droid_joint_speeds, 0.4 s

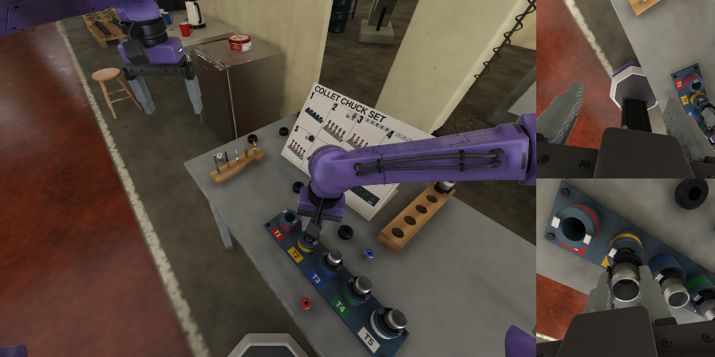R joints 135 34 49 123 -43 -73 101, 396 -115 988, 0 1 -100, -20 -98 0, 32. L joints 153 12 24 69 15 -109 52, 548 203 1232, 0 0 -100, 0 -100 0, 94. Torso joints 760. Base. Head 0 49. Camera 129 0 1473, 66 0 -75, 0 -100 0

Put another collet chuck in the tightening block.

[-0.09, -0.01, -0.01, 0.00, -0.13, 0.05, 0.04, 1.00, 0.00, 0.00, 0.00, 0.01, 0.00, 0.01, 0.00, 0.00, 0.001, 0.000, 0.000, 0.000, 0.00, 0.00]
